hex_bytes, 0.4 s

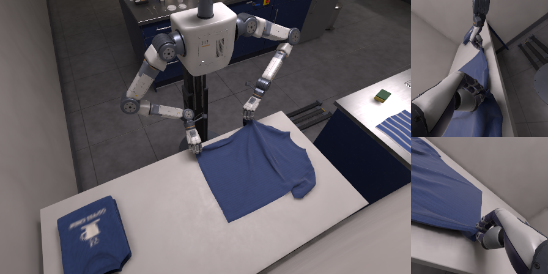R -46 1139 727, 9 96 -26, 32 -27 -91, 0, tips 15 49 121, 24 57 126, 3 56 125, -12 51 122, -28 53 109. L 265 1076 938, 2 98 -21, 72 13 68, 0, tips 19 -50 121, 25 -60 127, 4 -53 124, -13 -50 122, -27 -52 109. Base. Camera 1183, 0 81 59, 100 0 0

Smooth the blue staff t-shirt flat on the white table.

8027FB804800800800FFF80080080080080080080080080080080080080080080080A8007FE802802822FFF800800800800800800800800800800800800800800800800800800
